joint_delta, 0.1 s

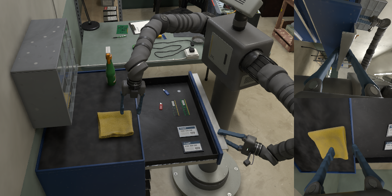R joints 110 -10 -114 50 -95 97 -49, 629 92 201, 13 -4 -99, -96 26 -14, 62. L joints -46 99 -41 123 25 84 -133, 240 290 65, 63 -77 2, -3 0 100, 20. Camera 913 977 1116, -28 -69 -67, -92 39 0

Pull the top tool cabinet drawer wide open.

R501501500502499499502500 L497510494501504501504480
